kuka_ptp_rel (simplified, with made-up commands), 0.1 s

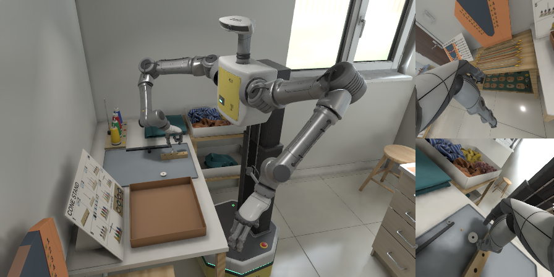R joints 69 57 -107 110 -77 72 56, 325 -247 74, 1 -7 -100, -100 -4 0, 26, tips 14 21 134, 16 80 135, 7 47 80, -11 44 72. L joints 35 122 -77 111 -113 15 -124, 378 618 213, 0 0 -100, -92 -40 0, 104, tips 9 10 133, 25 -112 135, 6 -113 135, -11 -113 131. Torso joints 771. Base. Camera 784 1188 948, -37 -79 -49, -91 42 2

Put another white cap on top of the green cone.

R: PTP_REL {A1 -0.74, A2 -0.48, A3 -0.15, A4 -0.97, A5 -0.43, A6 -0.38, A7 -0.47}
R: GRIP(26.4)
